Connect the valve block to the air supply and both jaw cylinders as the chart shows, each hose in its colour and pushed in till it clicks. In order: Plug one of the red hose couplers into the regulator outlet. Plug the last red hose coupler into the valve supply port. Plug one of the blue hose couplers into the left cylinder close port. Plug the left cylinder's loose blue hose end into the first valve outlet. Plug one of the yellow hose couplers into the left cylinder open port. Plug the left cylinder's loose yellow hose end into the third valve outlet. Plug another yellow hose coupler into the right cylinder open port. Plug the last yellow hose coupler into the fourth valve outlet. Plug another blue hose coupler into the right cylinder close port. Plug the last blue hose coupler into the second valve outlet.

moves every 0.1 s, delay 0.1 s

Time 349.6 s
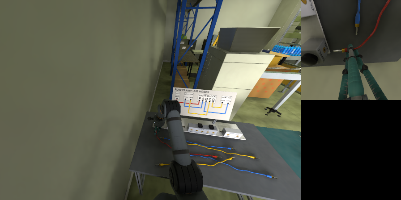C535 R513701400486599502553509416018e528589353

R502502510
R501500507
R501500504
hold
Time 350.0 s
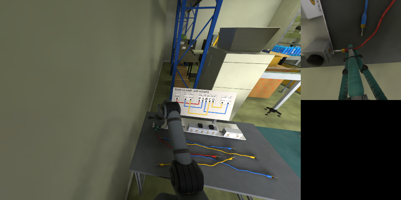C535 R514702404486599503553510416018e529592355

R500500501
hold
hold
R499500502499500498500
R500499505498501495500
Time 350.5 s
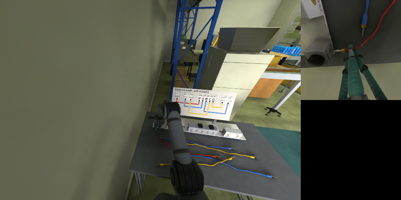C535 R514702405486599503553510416018e529593355

R500500507
R501500508
R502500509
R503500510
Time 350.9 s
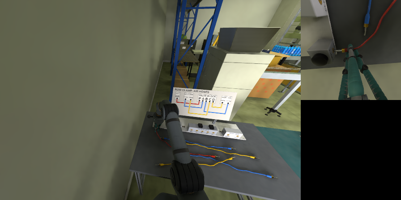C535 R514701408490600501553506415018e527597356

R503500512501500500500
R502501513
R503500515
R503499515
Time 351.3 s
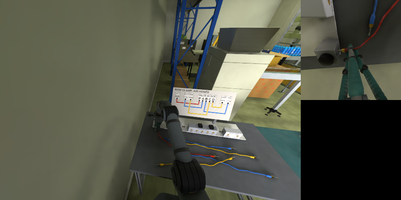C535 R515702412490600500553505415018e529602359

R504499516502500500504
R504500516
R503500513
R502500508
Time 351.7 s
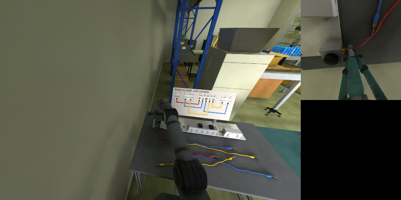C535 R515702415490599499553505415018e530608360

R502500505
R501500501
R501500498
R500500496
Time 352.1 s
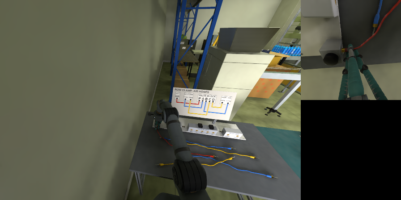C535 R515702415490599501553507415018e530606360

hold
hold
hold
R500499499500500500500
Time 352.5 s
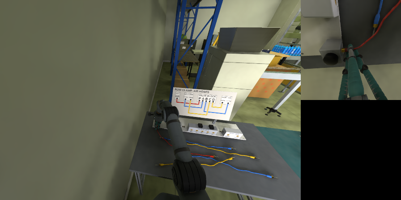C535 R515702414490599502553507416018e529604359

hold
hold
hold
hold
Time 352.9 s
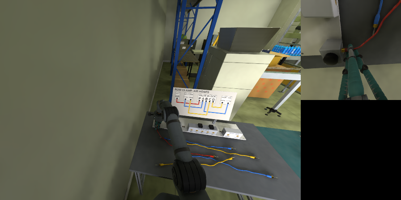C535 R515702415490599502553507416018e529604359

R500500500
hold
hold
hold
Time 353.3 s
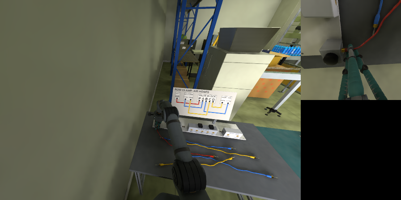C535 R515702415490599502553507416018e529604359

R500500500500500500515
R500500500500500500512
hold
hold
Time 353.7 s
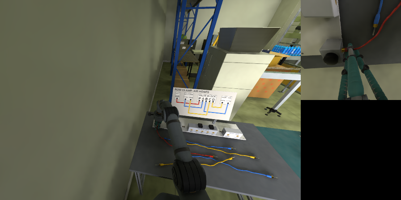C535 R515702415490599502553507416028e529604359

R500497499
R500489496499500500500
R503478494499501500515
R511465491499502500500
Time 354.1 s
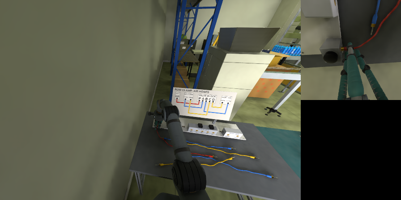C535 R515698413490599502553507415030e529602358

R522463485499507500500
R537477476498515499500
R548492469497521499500
R552500468497524499500
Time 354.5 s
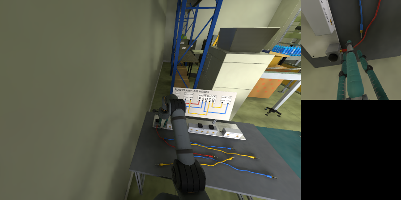C535 R528686406491600502539506408045e534586353

R553502468497525499500
R554501467496525499500
R555500467496526499500
R556500468497526498500
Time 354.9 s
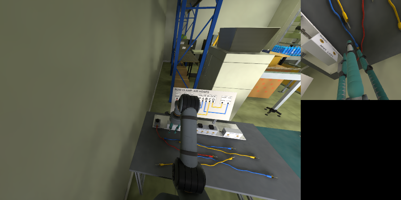C535 R551687392492600502501502400045e547576346

R555500469497525498500
R555500469498525498500
R556501470498526498500
R555502470498526499500
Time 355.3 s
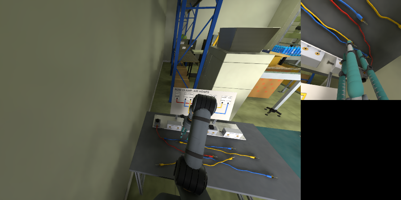C535 R576687378495600502463500407045e560571339

R554503470498526499500
R554502469498525498500
R554502468498525498500
R553503468498526498500
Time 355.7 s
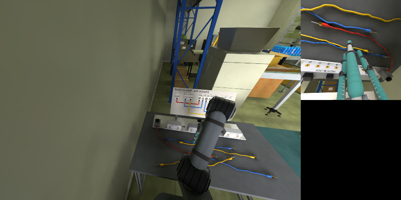C535 R600688364497600501430498429045e575570333

R551506470499526498500
R545509474499525498500
R535510479499522499500
R522509486500516499500
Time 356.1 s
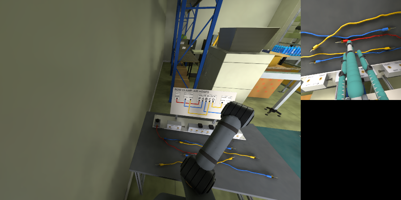C535 R621691352498600500408499461045e589573327

R511507492500510498500
R503503497499505499500
hold
R501500501500500499500
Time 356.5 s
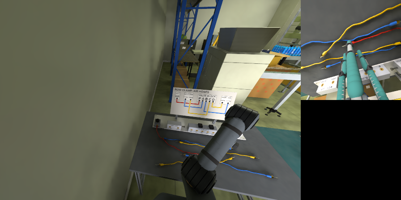C535 R625693349499600500403499474045e594575325

hold
hold
R498504503498499501491
R496508506494498502500
